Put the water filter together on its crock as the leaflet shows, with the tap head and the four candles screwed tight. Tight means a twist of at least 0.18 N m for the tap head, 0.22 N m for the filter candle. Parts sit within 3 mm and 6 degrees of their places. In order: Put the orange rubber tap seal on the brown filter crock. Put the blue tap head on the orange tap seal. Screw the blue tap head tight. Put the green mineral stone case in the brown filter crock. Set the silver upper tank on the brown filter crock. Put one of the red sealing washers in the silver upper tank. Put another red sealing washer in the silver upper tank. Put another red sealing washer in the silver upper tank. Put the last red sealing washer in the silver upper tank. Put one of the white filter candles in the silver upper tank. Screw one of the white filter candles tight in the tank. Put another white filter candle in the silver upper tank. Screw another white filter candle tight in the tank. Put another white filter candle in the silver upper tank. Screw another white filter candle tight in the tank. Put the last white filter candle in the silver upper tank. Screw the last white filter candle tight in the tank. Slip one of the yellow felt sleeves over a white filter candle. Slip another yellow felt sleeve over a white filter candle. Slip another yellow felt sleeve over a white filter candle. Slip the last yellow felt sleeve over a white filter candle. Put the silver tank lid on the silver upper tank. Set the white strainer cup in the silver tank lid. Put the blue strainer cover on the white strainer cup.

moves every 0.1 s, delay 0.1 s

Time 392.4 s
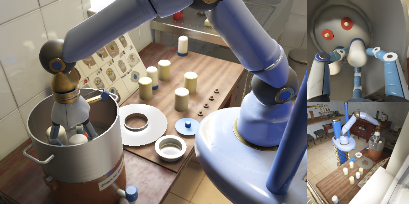C538 R451637385499600499505499400049t500466646i528516646m472515646e525543398

R500494500501489500500i501501500
R500490501501487499500
R500488500501487499500m499501500
R500487499500488500500
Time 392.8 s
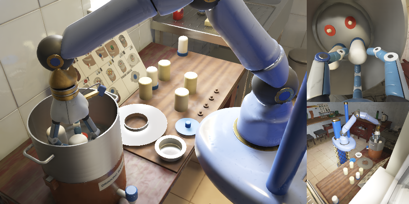C538 R451634385500600500521500402050t500466646i529517646m472515646e525543399

R500487500500490500500i501500500m499501500
R500491501500491500500m499501500
R500496500500492500500t500499500
R501499500500495500500
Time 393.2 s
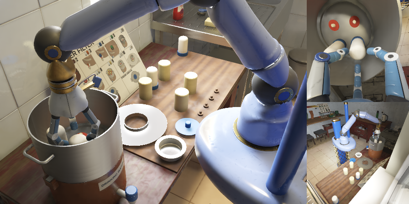C538 R451629385500600500536500407052t500466646i530517646m471517646e526542400

hold
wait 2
Rt500505500i495498500m505498500
R500499500t500510500i491495500m510495500
Rt500511500i490495500m510494500
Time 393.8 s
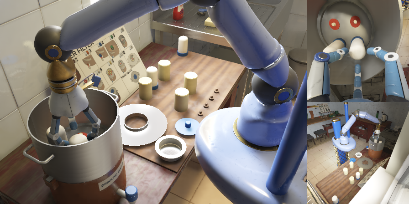C538 R451629385500600500539500408051t500466646i529516646m471517647e527542400

Rt500511500i490494500m510494500
Rt500504500i498499500m502499500
Rt500507498i491495496m509495496
Rt500501500i498499500m502499500
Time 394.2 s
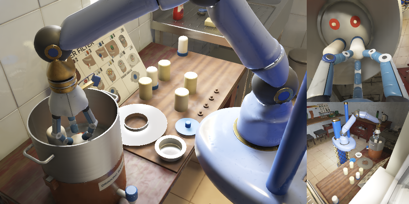C538 R451629385500600500539500408026t500479646i518511647m482511647e527542400

Rt500503501i497498501m503498501
Rt500502501
Rt500506498i493496497m508496497
Rt500515492i481489488m519489488
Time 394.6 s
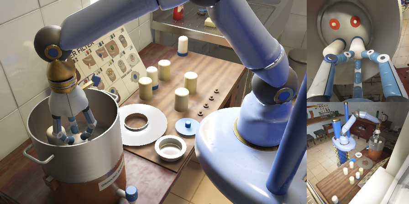C538 R451629385500600500539500408019t500482647i515509647m485509647e527542400

Rt500500501i500500501m499500500
hold
hold
R500500500500496500500
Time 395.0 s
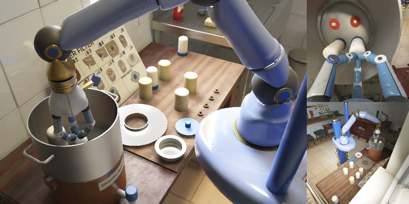C538 R451629385500600500539500408009t500486646i510506645m489506645e527542400

R500500501500489500500t500499500m499501501
R500500501500480500500
R500500501500471500500
R500500500500466500500
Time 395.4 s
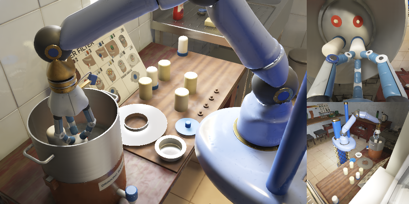C538 R451629385500600500554500416016t500484647i513508647m486508647e526542401

R500499501500464500500e500500504
R501499501500468500500
R501499500500476500500
R500499501500485500500
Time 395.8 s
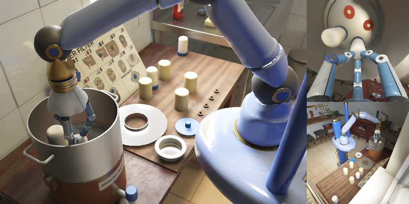C538 R451629385500600501588500453016t500484647i513508647m486508647e526542404

hold
R500500500500499500500
hold
hold
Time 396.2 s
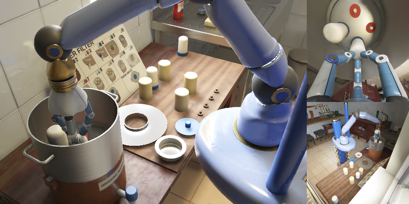C538 R451629385500600501594500465016t500484647i513508647m486508647e526542404

R500503500
R500505500
R501506501
R501506501500502500500
R501506501500511500500
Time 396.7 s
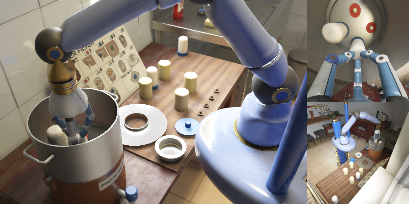C538 R451630385500600500594500465016t500484647i513507647m486507646e526542404

R500506501500522500500
R500506501500536500500i501502501
R500506501500546499500i501503501
R500506501500550499500m501500501
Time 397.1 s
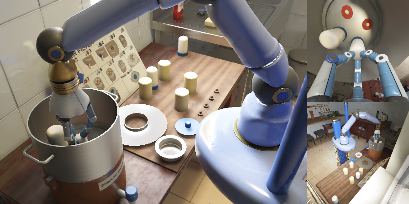C538 R451630385499600500578500437016t500484647i514506646m486508646e526542403

R500506500501552499500i501504501
R500506500501552499500e500501486
R500506501501552499500e500501485
R500506501501552499500m500498501
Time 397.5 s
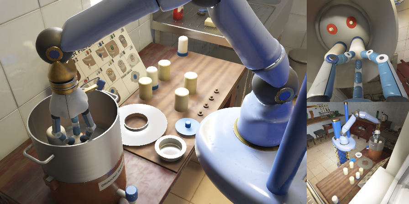C538 R451630385500600500512500401017t500484647i515508647m487509646e527542399

R501506501501553499500i499502500
R501506501501552499500
R501506501500552499500m499497501
R501506501500553499500
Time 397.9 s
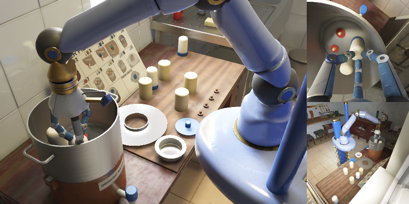C538 R451630384500600500439500420017t500484647i515509647m487510646e528542394

R501506500500553499500
R501506500500551499500i498501500m498497501
R502506500500552499500i498501500e500505485
R502506500500552499500m497497502
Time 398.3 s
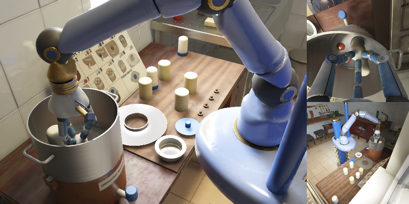C538 R451630384499600500401499487017t500484647i515509647m487509646e528542390

R501506499500553499500i498500500
R501506499500553499500m497496502
R501506499500552499500i497499500
R501506499499552499500
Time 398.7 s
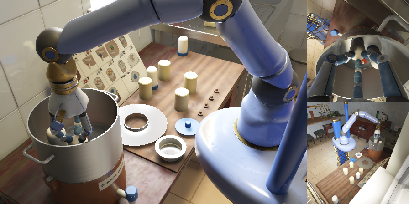C538 R451630384500600500420500560016t500484647i515509647m487508646e529544385

R501506499499552499500
R501506498500551500500m496498501e500506485
R501505498500552500500m496499501e500506483
R501505498500552500500
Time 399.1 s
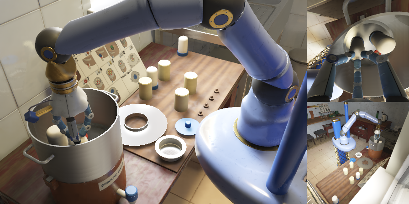C538 R451630384500600500486500599016t500484647i514508647m487507647e529546380

R501505498500552500500i498499499
R501505498500552500500
R501505498500550500500m497499501
R500505498500541500500
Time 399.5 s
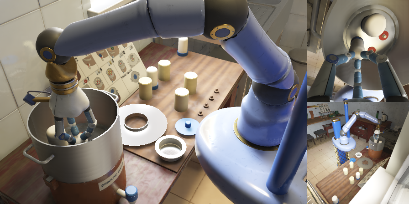C538 R451630385500600500559500581016t500484647i514508647m486507646e529548374

R500505498500530500500t500501500
R499505499500516500500m496499502
R499505499500506500500
Ri499499499
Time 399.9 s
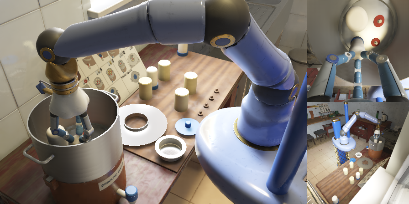C538 R451630385500600500589500546016t500484647i514509647m486508646e529549372

Rm496499502
R500504499
R500502499
R500500499i501500501m496500502
R499498499
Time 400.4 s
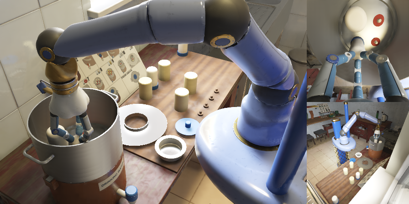C538 R451630385500600500589500545015t500484647i513508646m486508647e529549372

R499496500500498500500
R501497500500489500500m502500499
R501499500500478500500
R500500500500465500500m503500499e499497506
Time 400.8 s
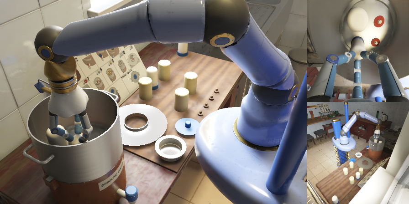C538 R450629385500600500586500552017t500484647i514508647m483507648e530549372

R500500501500454500500e499496508
R500500500499450500500
R501500500500449500500
R501500500500449500500
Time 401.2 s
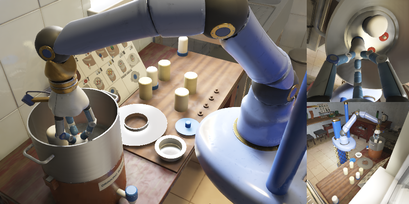C538 R451629384500600500538500593016t500484647i514508647m486508647e529547376

R500500499500449500500
R500499500500450500500
R500499500500449499500
R500500500500448499500
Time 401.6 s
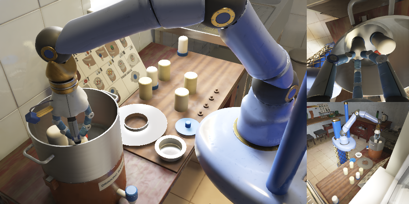C538 R451629384500600500463500593016t500484647i514508647m486508647e529544382

R500500500499449500500e499498509
R500499501499449500500
R500500500500450500500
R499500501500449500500
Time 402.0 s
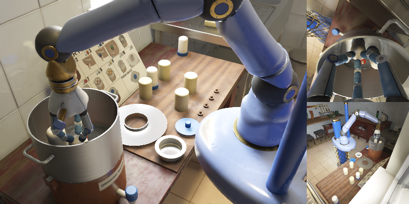C538 R452629384501600500408501539016t500484647i514508647m486508647e529543386

R500500501500448500500
R501500501500449500500
R501500500500450499500
R500500500500450499500e498500507
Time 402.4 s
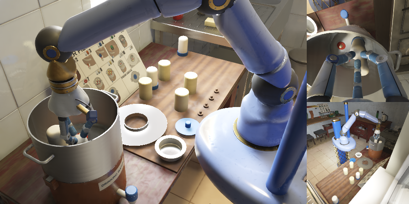C538 R452629384500600500407500462016t500484647i514508647m486508647e528542391

R499500500500449500500e499499507
R500499500499448500500e499499509
R500499500499450500500
R500500500500449500500
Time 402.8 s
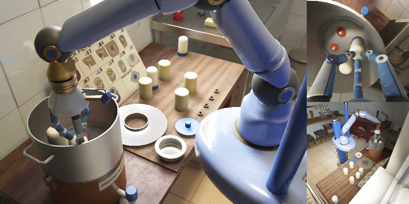C538 R452629385500600500460501408016t500484647i514508647m486508647e528542395

R500500500500449500500
R500500501500449500500
R500500501500449500500
R501500500500449500500
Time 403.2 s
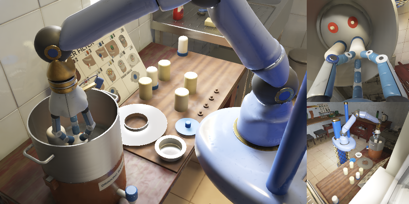C538 R451629385500600500536500407016t500484647i514508647m486508647e527542400

R501500500500451500500
R500500500500460500500e499500505
R500500500499471500500e499500502
R500499500499485500500e500500502
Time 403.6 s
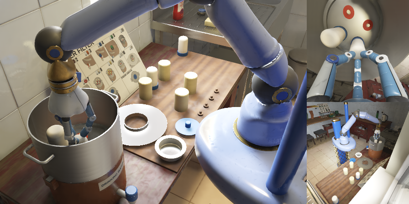C538 R451629385500600501588500453016t500484647i514508647m486508647e526542403

hold
hold
hold
R500503499
R500506499
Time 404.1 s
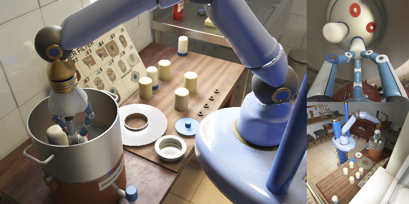C538 R451629385500600500594500465016t500484647i514508647m486508647e526542404

R500507500
R501506501500501500500
R500506501500511500500m500501500
R500506501501523500500i500501500
